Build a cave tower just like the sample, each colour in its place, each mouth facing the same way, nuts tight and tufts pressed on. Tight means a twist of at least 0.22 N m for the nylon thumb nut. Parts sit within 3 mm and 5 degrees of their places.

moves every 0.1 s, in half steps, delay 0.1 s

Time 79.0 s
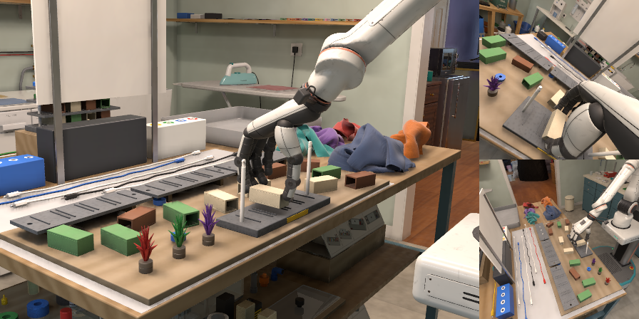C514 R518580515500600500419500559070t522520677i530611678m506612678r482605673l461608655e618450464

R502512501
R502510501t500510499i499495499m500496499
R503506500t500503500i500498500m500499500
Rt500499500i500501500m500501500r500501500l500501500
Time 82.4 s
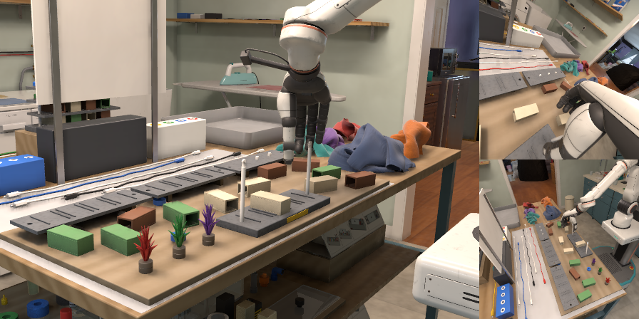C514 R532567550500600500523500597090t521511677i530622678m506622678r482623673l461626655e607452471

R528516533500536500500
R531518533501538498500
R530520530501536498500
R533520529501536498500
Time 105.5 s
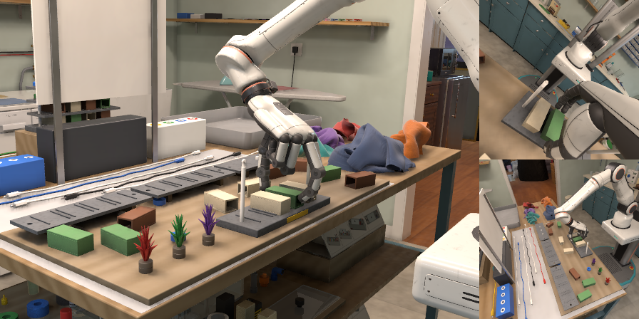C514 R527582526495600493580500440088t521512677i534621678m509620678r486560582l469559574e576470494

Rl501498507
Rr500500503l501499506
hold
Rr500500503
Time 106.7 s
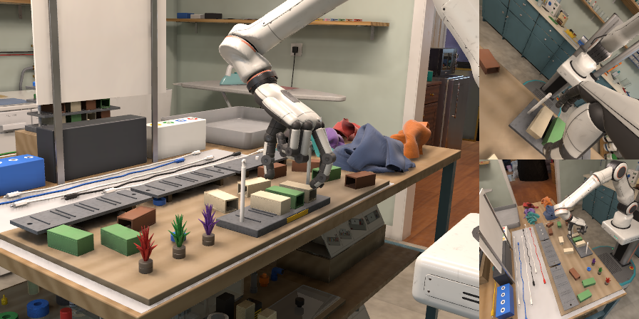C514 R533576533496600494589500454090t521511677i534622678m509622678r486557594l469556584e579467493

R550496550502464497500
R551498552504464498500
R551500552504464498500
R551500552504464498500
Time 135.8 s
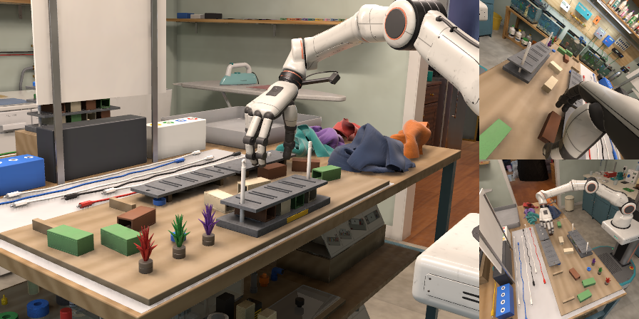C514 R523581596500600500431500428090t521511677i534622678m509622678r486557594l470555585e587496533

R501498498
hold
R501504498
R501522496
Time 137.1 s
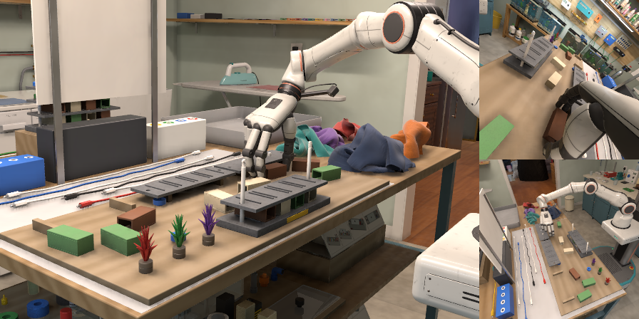C514 R523589595500600500431500428087t521512677i534621678m509620678r486557594l470555585e587498533

Rt500511500i500488500m500489500
Rt500508500i500495500m500495500
Rt500499500i499500500m500499500
Rt500504499i499498499m500497499r499500498l500500498
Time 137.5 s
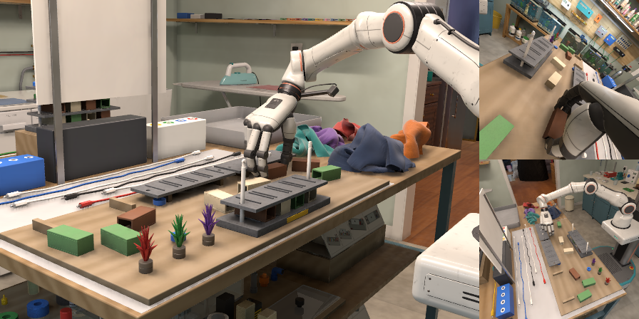C514 R523589595500600500431500428070t521520677i534611678m509611679r486557594l470555585e587498533

Rt501509499i499495499m500495498r500500496l500500496
R501496498t501512498i500494499m500494498r500500496l501500496
R501490498t501511499r500500496l501501496
R501480498t500512499i500493500m500492499r500500496l501501496
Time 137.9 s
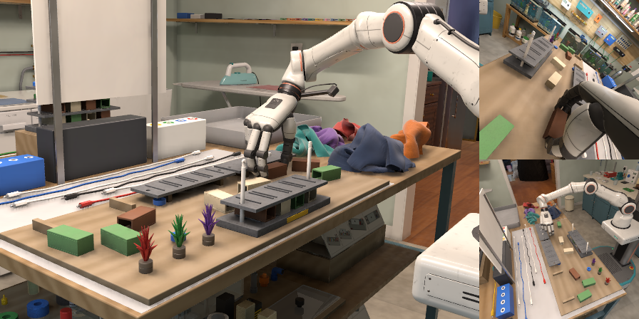C514 R523588595500600500431500428066t522522676i534610678m509610678r486557589l470556580e587498533

R501468498r500500496
R501462498r500501496l500501497
R500474497r500501496l500501497
hold
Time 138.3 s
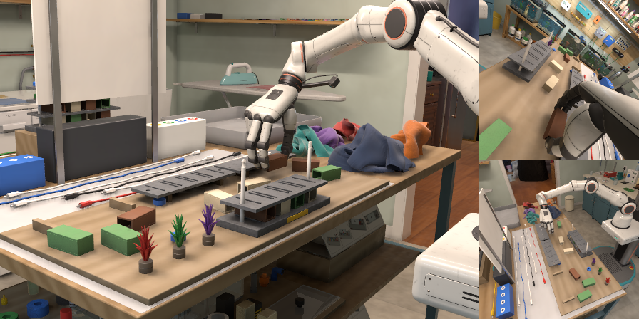C514 R523582595500600500431500428066t521522676i534609678m509609678r486558584l470557576e587496532

Rr499501497l500501497
hold
R502496494500502500500r499502498l500501498
R501490478500510500500
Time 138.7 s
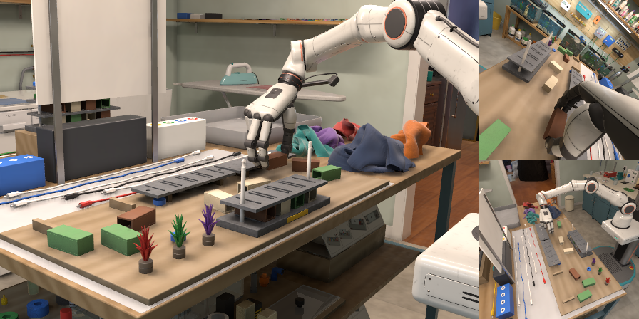C514 R523582595500600500430500428066t521522676i534609678m509609678r486559581l469559573e587496532

R498484462500520500500r500502498l500501499
R496478445500528500500
R495476432502534501500
R496476428502538501500
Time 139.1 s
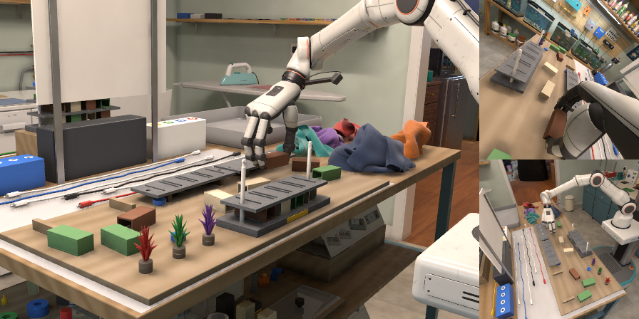C514 R522579584500600500417500444066t521522676i534609678m509609678r486560579l469560572e591479521

R495476429499536502500
R495478429499536502500
R495478429502536501500
R495478429502536501500
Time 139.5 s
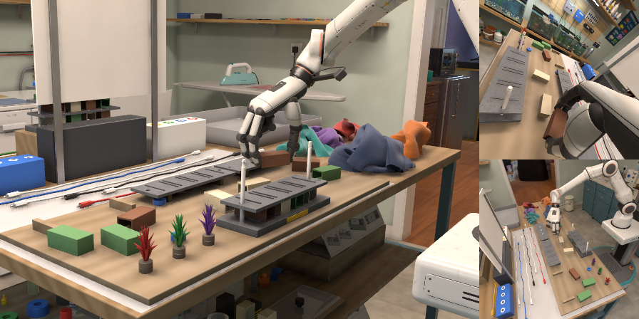C514 R521575568500600500405500470066t521522676i534609678m509609678r486560579l469560572e598464504

R495478429499536502500
R497478430499536502500
R498478429500536500500
R495480426500536500500
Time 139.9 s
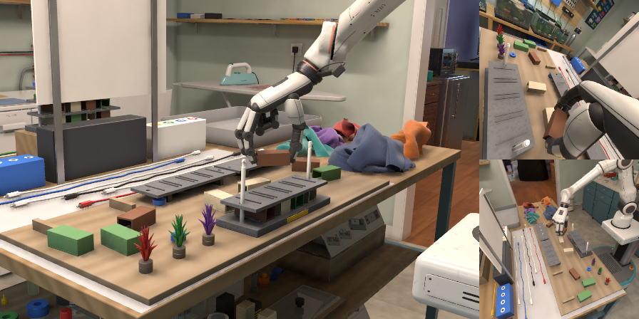C514 R520571553500600500400500499066t521522676i534609678m509609678r486560579l469560572e605455486

R495486426502536501500
R495494429502536501500
R495500432499534502500
R495504439497530500500
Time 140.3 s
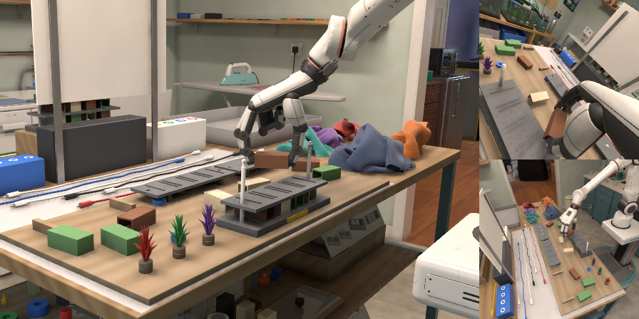C514 R519570538500600500404500527066t521522676i534609678m509609678r486560579l469560572e613451471

R498504446500528500500
R497502453500524500500
R498502462500518500500
R498504469498516499500
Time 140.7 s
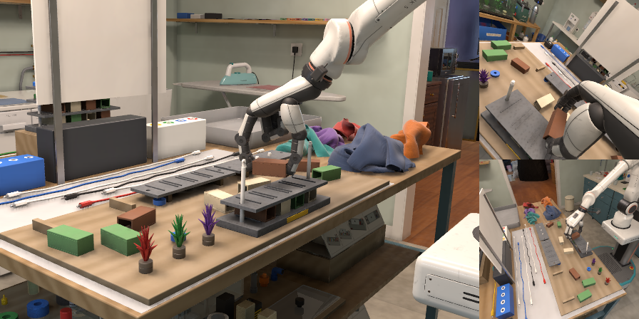C514 R518571527500600500410500544066t521522676i534609678m509609678r486560579l469560572e619450465

R499502472498516499500
R497502470500516500500
R498502469500516500500
R499504472500514500500
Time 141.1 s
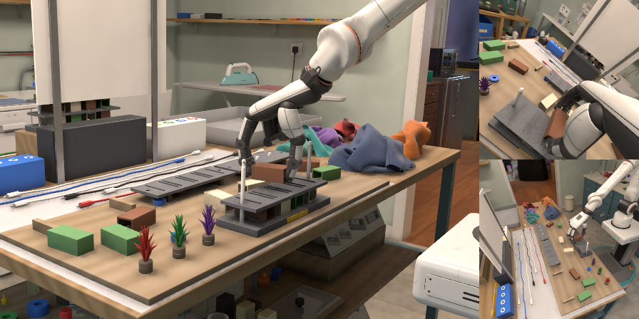C514 R518572521500600500416500555066t521522676i534609678m509609678r486560579l469560572e622450462

R499506472500514500500
R498504479500512500500
R498500489
R501500496497502500500
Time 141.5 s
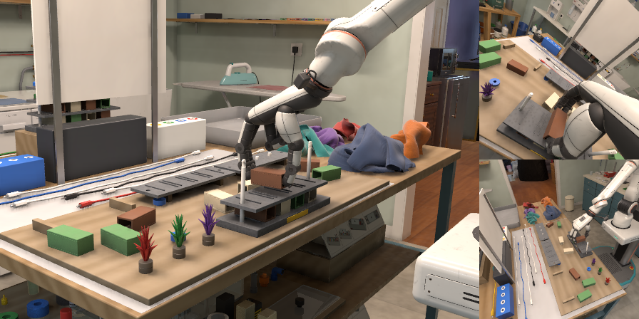C514 R517573516500600501421500561066t521522676i534609678m509609678r486560579l469560572e623450462

hold
R502498501500500500500
hold
hold
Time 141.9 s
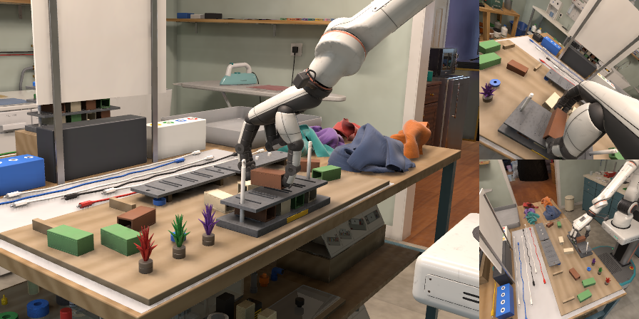C514 R517573516500600500421500562066t521522676i534609678m509609678r486560579l469560572e623450462

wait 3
R502500501
hold
hold
Rt502511499m499493498r499501500
hold
R503500500
R504500495500498500500
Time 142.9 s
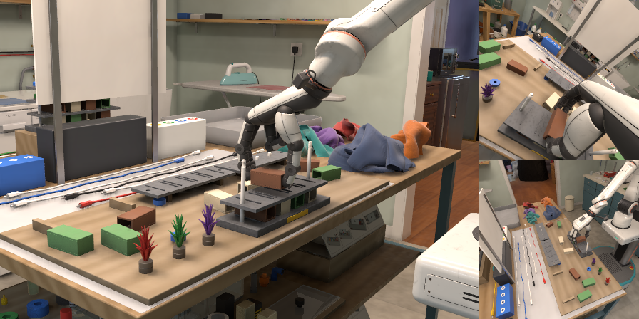C514 R517573516500600500421500562066t522522676i534609678m509609678r485561580l469560572e622450462

R505502494
R504508495
R501512498
R500514500t500511499
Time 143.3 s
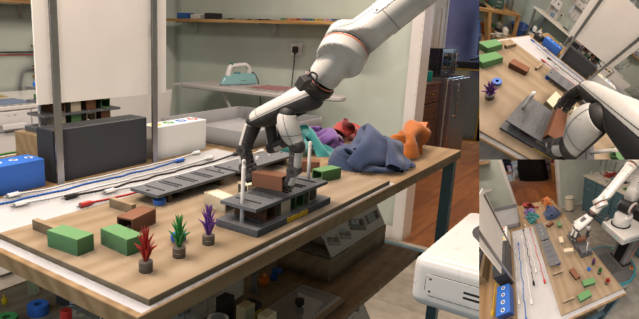C514 R518575515500600500421500561066t522522676i534609678m509609678r485561580l469560572e622450462

R502510501t500507499i500496499m500496499
Rt500501500i500499500m500499500
Rt500499500i500501500m500501500
Rt500499500i500502500m500502500
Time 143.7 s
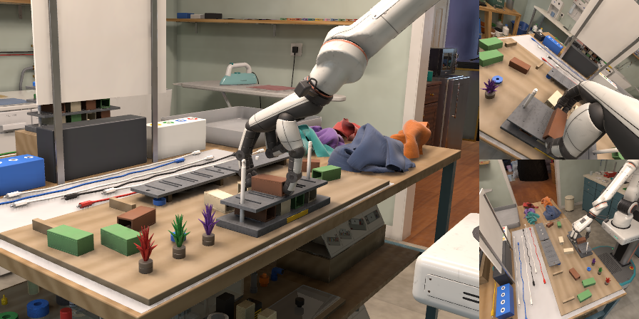C514 R518576515500600500421500561069t522520676i534610678m509610678r485561580l469560572e621450463

R500500500t500499500i500502500m500502500
Rt500498500i500503500m500503500
Rt500493500i500508500m500508500r500498503l501498503
Rt500490500i500510500m500510500r501496505l500498505
Rt499493500r500498509l501497508
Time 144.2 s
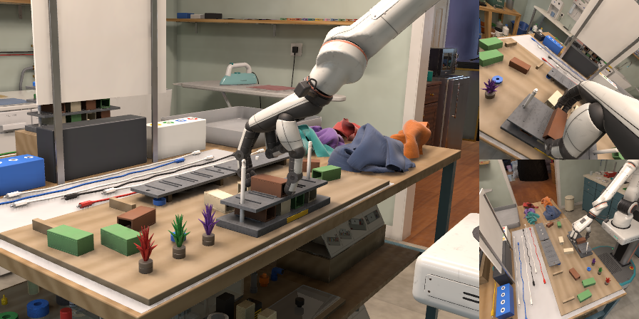C514 R518576515500600500421500561080t522515676i534617678m509617678r485559582l469558574e621450463

Rt499498500r500499506
Rl501500504
Rr500500503l501500502
Rr500500503l501500502
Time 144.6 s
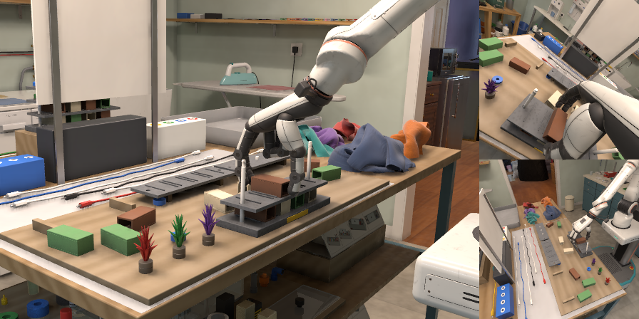C514 R518576515500600500421500561090t521511676i534622678m509622678r486558590l469556581e621450463

Rr500500503l500500502
Rr500500503l500500502
hold
Rl501499501
R501490498
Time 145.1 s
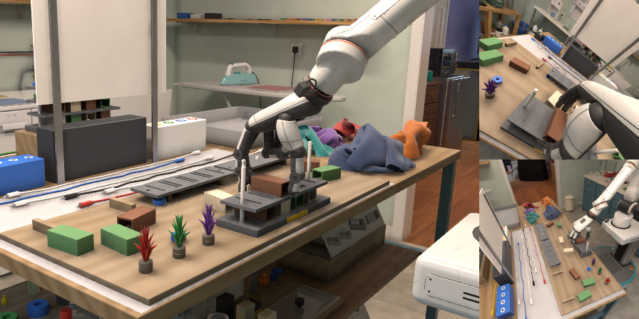C514 R518576515500600500421500561090t521511676i534622678m509622678r486557594l469556584e621450463

R500466497
R489446492
R468442476
R446448462
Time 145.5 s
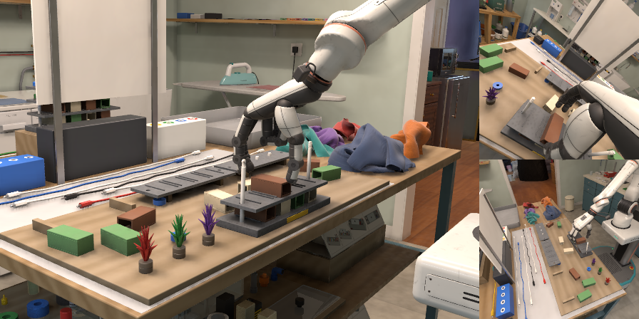C514 R514567513500600500421500561090t521511676i534622678m509622678r486557594l470555585e625450461

R428450452500502500500
R422454447
R423464446498502499500
R425484447
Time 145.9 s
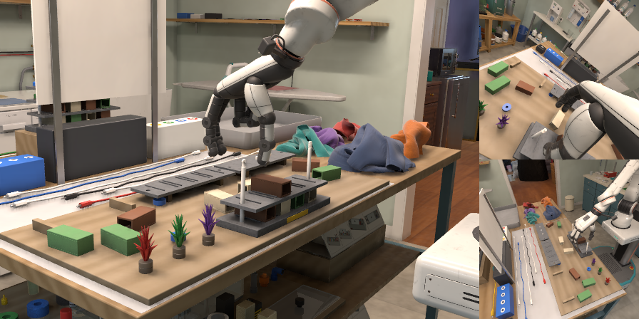C514 R498557502501600501422500563090t521511676i534622678m509622678r486557594l470555585e618450463

R420512446499502502500
R420532446
R419542445499502502500
R419542445
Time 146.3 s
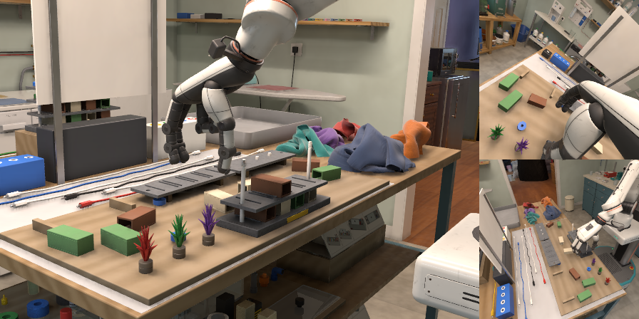C514 R480562490501600500423501564090t521511676i534622678m509622678r486557594l470555585e600453464

R419544445499502504500
R420544446499502504500
R422546445
R426546448500502503500
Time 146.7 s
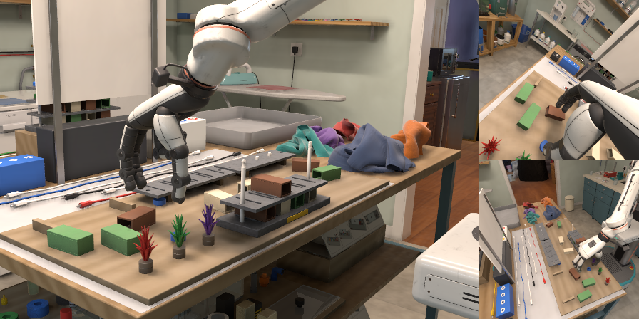C514 R462573477501600500424501565090t521511676i534622678m509622678r486557594l470555585e581460462

R436544458
R453536470499502504500
R478518486
hold
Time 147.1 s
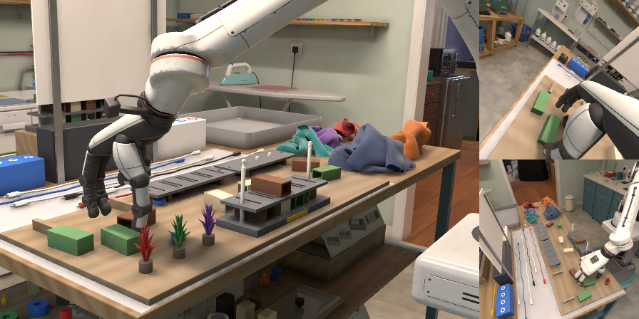C514 R451581470501600501425500566090t521511676i534622678m509622678r486557594l470555585e569467459

hold
hold
hold
hold
hold
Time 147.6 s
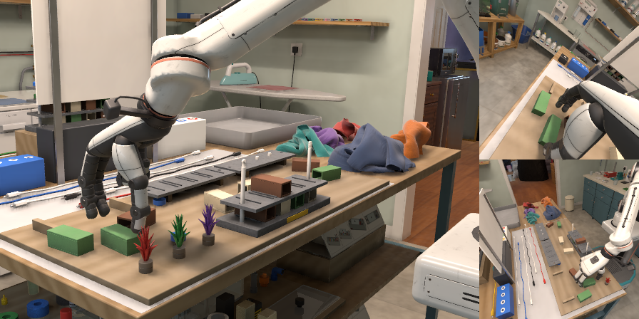C514 R451580470500600500425500566090t521511676i534622678m509622678r486557594l470555585e570467459

R503496502
hold
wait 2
R509502502
R515510503500498500500
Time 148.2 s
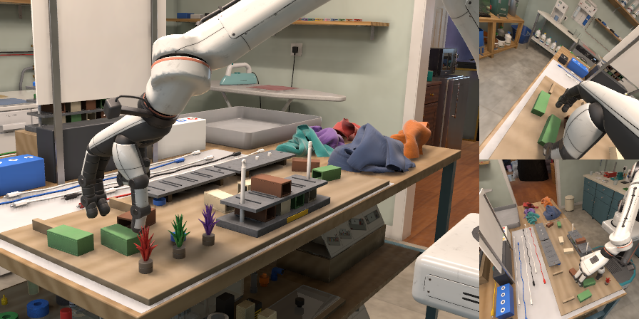C514 R451581470500600500425500566090t521511676i534622678m509622678r486557594l470555585e570466459

R513514502
R507518500
R503520500
R502520501
